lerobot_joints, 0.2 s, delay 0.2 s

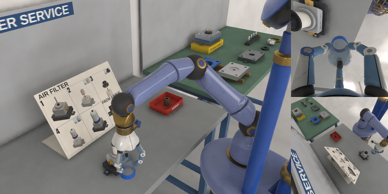R joints -34 45 64 78 -40 81 -80, 230 491 993, 0 0 -100, -100 5 0, 48, tips 0 -31 146, 28 17 147, -28 16 146. Torso joints 482. Base. Camera -380 850 1699, 69 -50 -52, -60 -80 -2
{"j1.pos": -34.0, "j2.pos": 44.9, "j3.pos": 64.3, "j4.pos": 78.5, "j5.pos": -40.2, "j6.pos": 80.7, "j7.pos": -79.7, "grip.pos": 34, "thumb_x.pos": 0.0, "thumb_y.pos": -31.4, "thumb_z.pos": 146.1, "index_x.pos": 27.9, "index_y.pos": 16.6, "index_z.pos": 146.5, "middle_x.pos": -28.0, "middle_y.pos": 16.0, "middle_z.pos": 146.3, "t1.pos": 481.5, "forward.pos": 0.0, "left.pos": 0.0, "turn_left.pos": 0.0}

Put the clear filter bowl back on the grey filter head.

{"j1.pos": -30.1, "j2.pos": 48.1, "j3.pos": 73.7, "j4.pos": 61.9, "j5.pos": -46.2, "j6.pos": 97.2, "j7.pos": -139.8, "grip.pos": 24, "thumb_x.pos": 0.0, "thumb_y.pos": -12.1, "thumb_z.pos": 138.6, "index_x.pos": 3.7, "index_y.pos": 2.2, "index_z.pos": 135.5, "middle_x.pos": -4.2, "middle_y.pos": 2.2, "middle_z.pos": 135.4, "t1.pos": 481.4, "forward.pos": 0.0, "left.pos": 0.1, "turn_left.pos": 0.0}
